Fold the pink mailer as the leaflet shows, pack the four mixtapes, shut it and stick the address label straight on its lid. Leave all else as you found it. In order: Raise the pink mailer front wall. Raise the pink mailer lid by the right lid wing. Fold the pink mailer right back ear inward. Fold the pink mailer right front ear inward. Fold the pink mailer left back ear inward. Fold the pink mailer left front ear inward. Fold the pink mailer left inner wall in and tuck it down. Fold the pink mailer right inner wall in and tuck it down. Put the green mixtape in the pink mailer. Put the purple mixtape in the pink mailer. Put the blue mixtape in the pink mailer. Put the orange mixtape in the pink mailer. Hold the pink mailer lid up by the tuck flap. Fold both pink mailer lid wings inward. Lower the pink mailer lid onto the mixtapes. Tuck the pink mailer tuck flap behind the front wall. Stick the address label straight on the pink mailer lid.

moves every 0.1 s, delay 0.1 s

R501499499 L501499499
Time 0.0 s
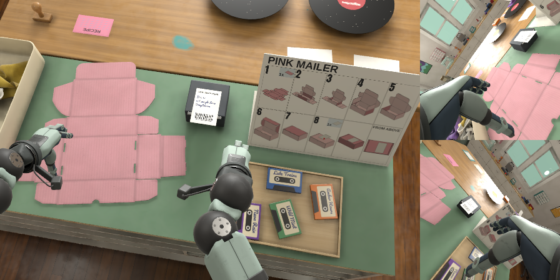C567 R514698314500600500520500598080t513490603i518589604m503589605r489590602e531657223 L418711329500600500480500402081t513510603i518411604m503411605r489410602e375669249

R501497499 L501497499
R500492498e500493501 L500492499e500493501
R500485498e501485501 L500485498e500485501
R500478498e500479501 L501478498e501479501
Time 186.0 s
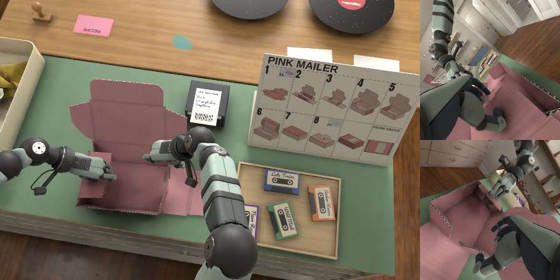C567 R474747335500600499402500521035t513507594i513572594m505536563r492534555e513671269 L434752326523597498403523511022t515486590i514439592m505464562r492466556e359685278

R500499499 Lt503503500
Lt502503500
Rt500499502i500502503m500500503r500500501 Lt502503500
Rt501495507i501507508m499503517r500499510
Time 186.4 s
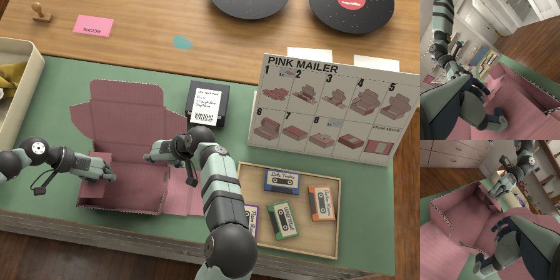C567 R474747335500600500402500521035t513506594i513573595m505536563r492534555e513671269 L433752326523597498403523511023t517487590i514439592m505464562r492466556e359685278

Rt501489509i503513509m498521535r499507530 Lt501503500
Rt500485507i504511507m499542538r498535545
Rt500489503i504509502m499549524r498550536 Lt501503500
Rt499495500m500531507r499547516
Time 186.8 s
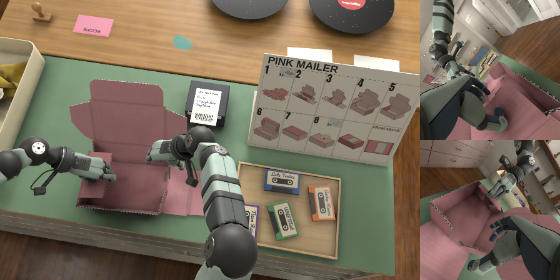C567 R474747335500600499402500521076t513492604i517588605m503573605r490561601e513671269 L434752326523597498403523511023t517487590i514439592m505464562r492466556e359685278

Rt499498500m500517500r500524501
Rr500512498 Lt501503500
Rr500506499 Lt501504500
Rt500501500i500496501m500498500r500500499
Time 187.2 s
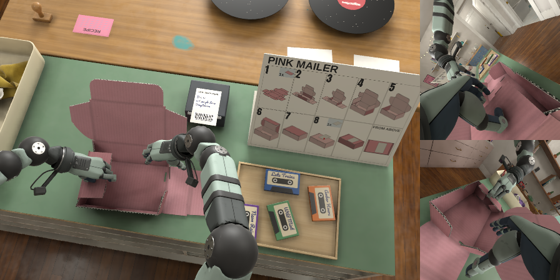C567 R474747335500600499402500521080t512490603i518589604m503589605r490588602e513671269 L434752326523597498403523511023t517487590i514439592m505464562r492466556e359685278

R499502499499500500500t500504501i500492501m500494500r500494500
R499505500498500500500t500507501i500489501m500491500r500490500
R499509500496499501500t500509501i500489500m500490500r500490500
R499513500495499501500t500511500i500490500m500489500r500489500
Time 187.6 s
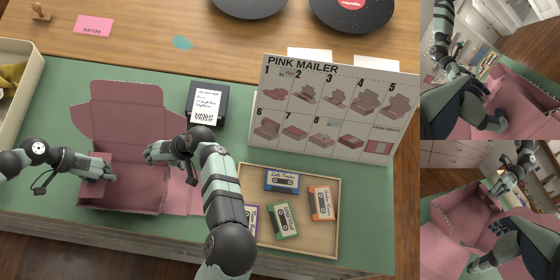C567 R474750335500600496402500521070t512497604i518578605m504580605r490579602e513674270 L434752326523597498403523511024t517488590i514439592m505464562r492466556e359685278

R500514501495499501500t500511500i500490500m500489500r500489500
R499514502495499500500t500511500i500495500m500495500r500495500
R499514502494499500500t500505500i500496500m500495500r500496500 Lt501504500
R499514501494499501500t500505500m500496500
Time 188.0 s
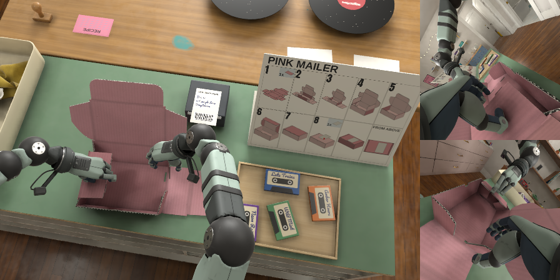C567 R474756336499599488402501519049t512509605i518569605m504571605r490570602e512681275 L434752326522597498403523511024t517488590i514439592m505464562r492466556e359685278

R499513500496499501500i500497500m500498500
R499510500497499501500t501500500i500499500
R499505499498499500500t500501500m500499500
hold
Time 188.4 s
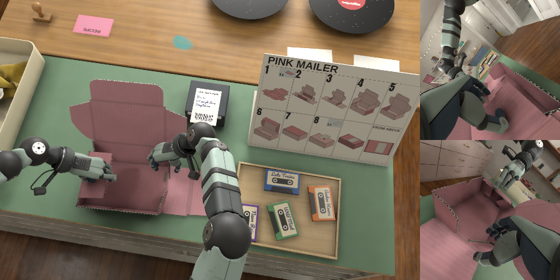C567 R474760337498598482402501518045t513510604i518567605m504569605r490568602e512687277 L434752326522597498403523511025t518489591i514439592m505464562r492466556e359685278

hold
R500499499
Rt500501500i500499500m500499500r500499500
Rt500504500i500495500m500496500r500495500
Rt500505500m500495500
Ri500495500m500495500r500495500
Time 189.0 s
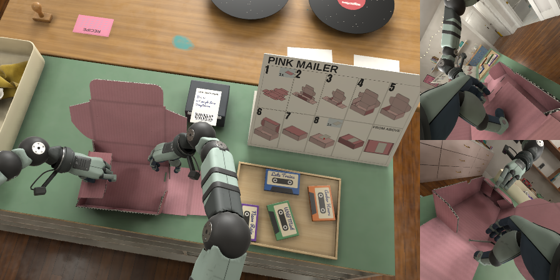C567 R474760336498598482402501518037t513514604i518563605m504564605r490565602e512687277 L434752326522597498403523511025t518489591i514439592m505464562r492466556e359685278

Rt500504500i500495500m500495500r500495500
Rt500504500i500495500m500495500r500495500
Rt500504500i500495500m500495500r500495500
Rt500504500i500495500m500495500r500495500
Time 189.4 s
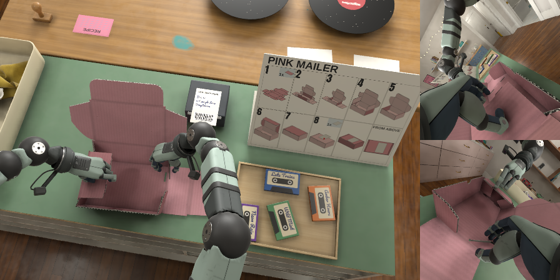C567 R474760336498598482402501518027t513518604i517558605m504558605r490559602e512687277 L434752326522597498403523511025t518489591i514439592m505464562r492466556e359685278

Rt500504500i500495500m500495500r500495500
Rt500504500i500495500m500495500r500495500
Rt500505500i500495500m500495500r500495500
Rt500505500i500495500m500495500r500495500
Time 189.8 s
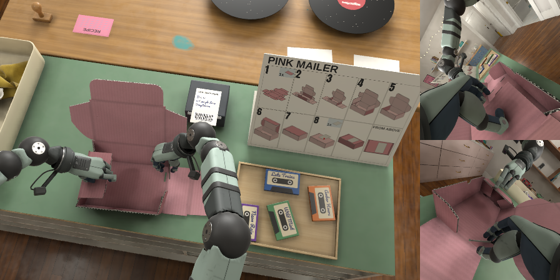C567 R474760336498598482402501518016t513523605i517552605m504552605r490553602e512687277 L434752326522597498403523511025t518489591i514439592m505464562r492466556e359685278

Rt500505500i500495500m500495500r500495500
Rt500505500i500494500m500495500r500495500
Rt500505500i500494500m500495500r500495500
Rt500505500i500494500m500495500r500495500
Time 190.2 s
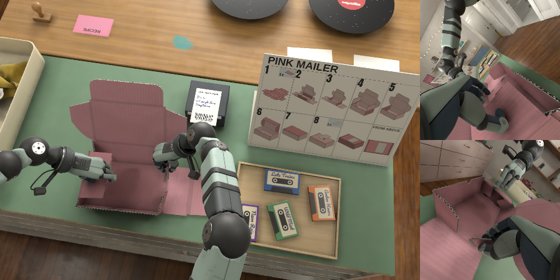C567 R474760336498598482402501518005t513528605i518545606m504546605r490547602e512687277 L434752326522597498403523511025t518489591i514439592m505464562r492466556e359685278

Rt500502499i500498499m500500499r500499500
Rt500506498i500497498m500500499r500498499
Rt500509497i500497498m500499499r500497499
Ri500499498r500497499
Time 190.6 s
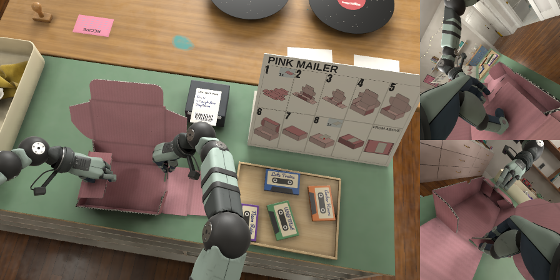C567 R474760336498598482402501517001t513529605i517540605m504545605r489547603e512687277 L434752326522597498403523511025t518489591i514439592m505464562r492466556e359685278

Rt501510497i500498499m500497499
Ri500497498
Rm500497499r501496498
Ri499495498
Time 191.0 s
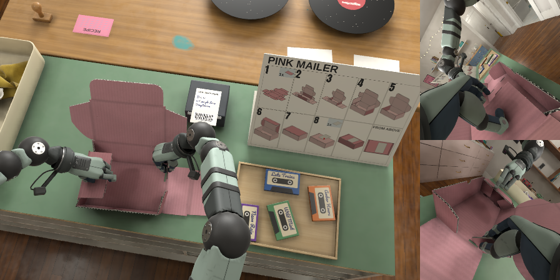C567 R474760336498598483402501517000t513530604i518542605m504544605r489546603e512687277 L434752326522597498403523511025t518489591i514439592m505464562r492466556e359685278

R500500499502500500500
R499500498504501499500
R499501496507501499500i500496499r500498499
R499502493510500499500
R500503491512500499500
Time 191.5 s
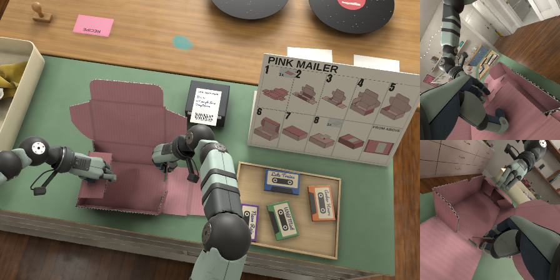C567 R474761336499600490402501518000t513531604i518541605m503544605r490546602e512681275 L433752326522597498403523511025t518489591i514439592m505464562r492466556e359685278

R500503491512500499500
R500503492512500498500
R500503493512500498500
R499504493513500499500e502490493
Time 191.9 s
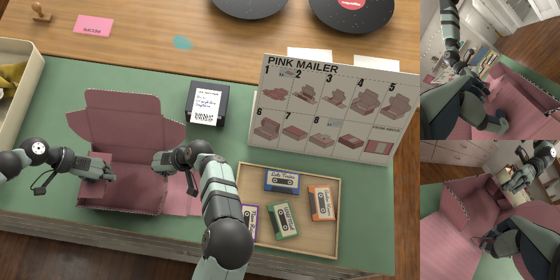C567 R474762333501600508402500518000t513531604i518541605m503544605r489547602e511673271 L433752326522597498403523511026t518490591i514439592m505464562r492466556e359686278

R499504493512500499500e504493494
R500505493512500499500
R500506493512500499500
R500505494511501499500
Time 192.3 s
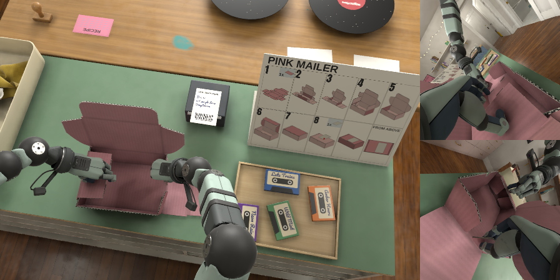C567 R473764331503596526402498517000t513531604i518541605m503544605r489546602e513670268 L433752326522597498403523511027t518491591i514439592m505464562r492466556e359686278

R500505496509501499500
R500504497506500499500
hold
Rt502508498m500496498
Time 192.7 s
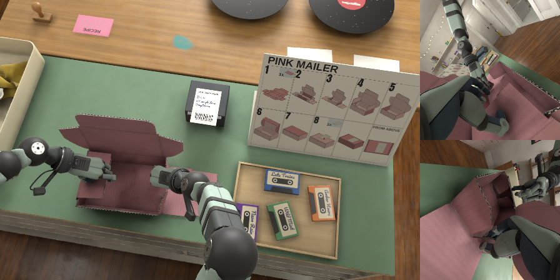C567 R473765330504593537402498517000t512531604i518541605m503544605r489546602e513669267 L433752326522597498403523511027t518491591i514439592m505464562r492466556e359686278

hold
hold
hold
hold
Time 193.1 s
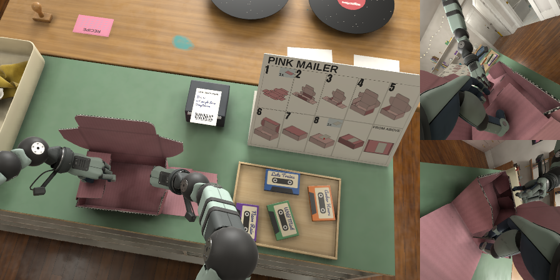C567 R473765330504593537402498517000t512530604i518541605m503544605r489546602e513669267 L433752326522597498403523511027t518491591i514439592m505464562r492466556e359686278

hold
hold
hold
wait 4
Rt503508498i499495498
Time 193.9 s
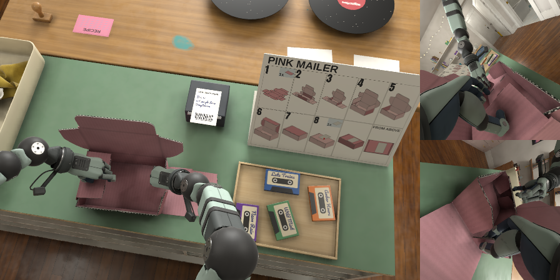C567 R473765330504593537402498517000t513530604i518541605m503544605r489546602e513669267 L433752326522597498403522511027t518491591i514439592m505464562r492466556e359686278

hold
hold
hold
hold
hold
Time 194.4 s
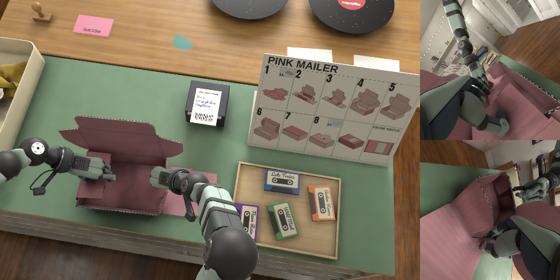C567 R473765330504593537402498517000t513530605i517541605m503544605r489546602e513669267 L433752326522597498403522511027t518491591i514439592m505464562r492466556e359686278

hold
hold
hold
hold
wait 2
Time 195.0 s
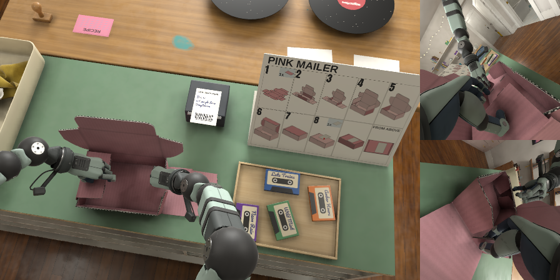C567 R473765330504593537402498517000t513530605i517541605m503544605r489546602e513669267 L433752326522597498403522511027t518491591i514439592m505464562r492466556e359686278

hold
hold
hold
hold
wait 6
